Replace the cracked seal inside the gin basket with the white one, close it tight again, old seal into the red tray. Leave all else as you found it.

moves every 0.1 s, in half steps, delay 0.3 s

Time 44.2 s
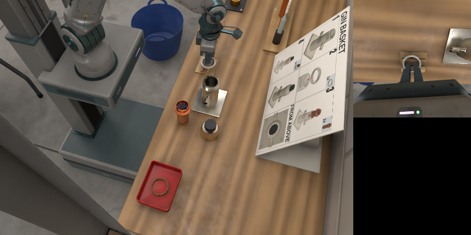C560 R520715432499600500478500403008e455598415

R500504500
hold
hold
hold
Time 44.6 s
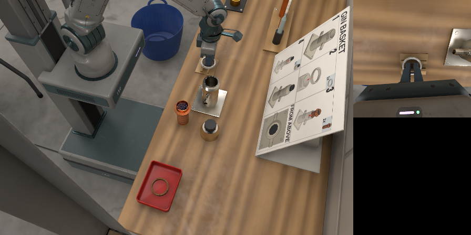C560 R521717432499600500478500403019e457599414

hold
R500484500
R500464497
R501436492499502498500e459478505
R500414483500504500500
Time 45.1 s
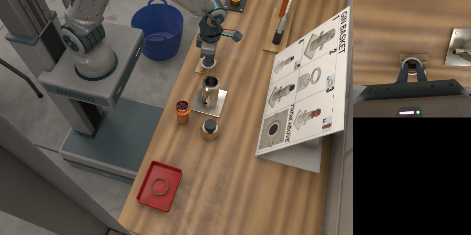C560 R520717432499600500478500403021e457599414

R499406466500506500500
R501414447500508500500
R501432424500510500500
R501452407500510500500
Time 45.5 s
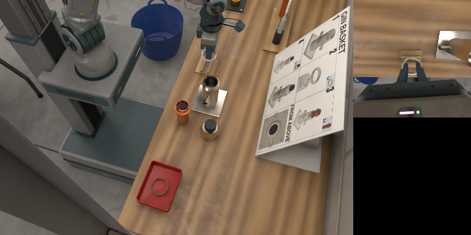C560 R520701429500600500476500403021e449595416

R500472396501510502500
R498486394500508500500
R497498410500508500500
R499506431500508500500
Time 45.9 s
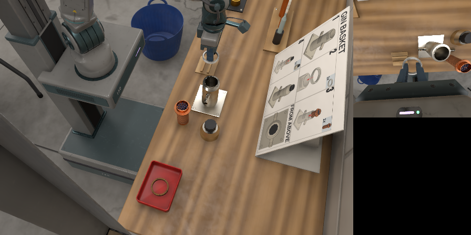C560 R520688412500600500469500405021e440592417

R501514457498508501500e504510475
R498518481
R499512496500502500500
hold
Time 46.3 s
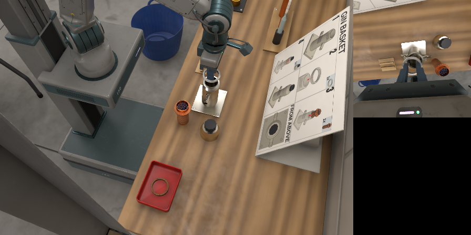C560 R519688394500600500463500407021e440593412

hold
hold
R499506498
R499512498
R499512498
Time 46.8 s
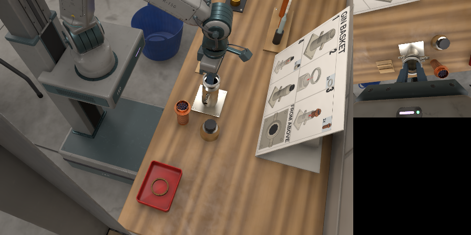C560 R519690392499600500462500408021e441594409

R500508500
hold
R500502500
hold
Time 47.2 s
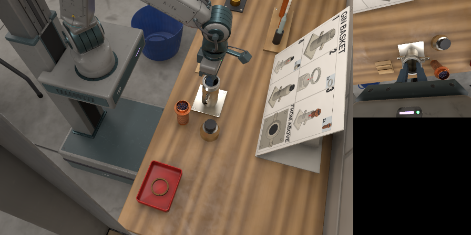C560 R519692392500600500462500408021e441595408

hold
R500500500500500500490
hold
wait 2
R499492498
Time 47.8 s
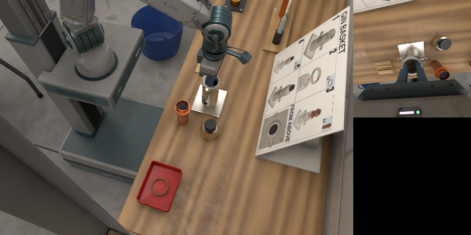C560 R519692392499600500462500408021e441595408

R496480498
R483474488
R466476471500500500503
R445484453500500500540
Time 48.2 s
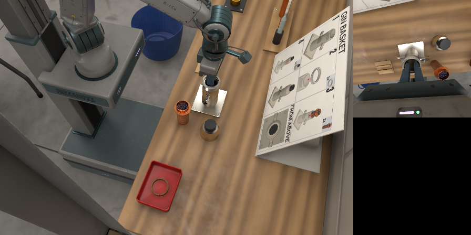C560 R519691392500600500462500408011e441595408

R431494441500500500540
R427508439500500500512
R433520443
R448528457
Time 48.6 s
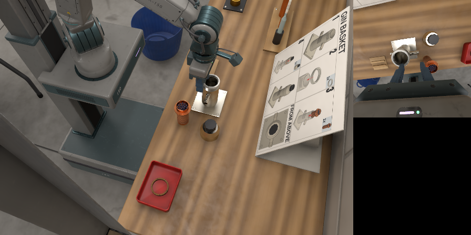C560 R510687385500600500462500408052e435592412

R469532476
R489524488
R498512497
R500502500
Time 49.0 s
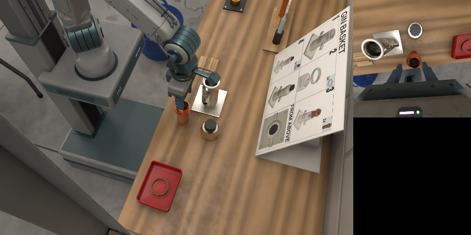C560 R497692374500600500462500408054e429590413

hold
hold
R500514500
R501526502
R501526502
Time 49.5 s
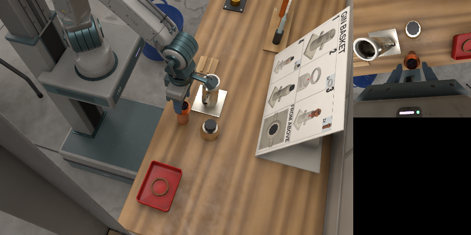C560 R496694374500600500462500408054e430591412

R500518500
R498512501
R500508500
hold
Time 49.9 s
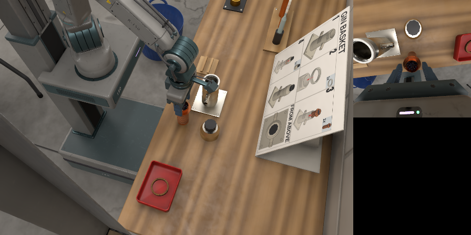C560 R496698374500600500462500408054e431592410

hold
R500500500500502500460
R500500500500502500460
R500500500500500500463
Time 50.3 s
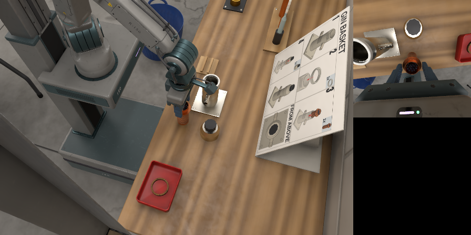C560 R496700374500600500462500408054e431592409

hold
hold
hold
hold
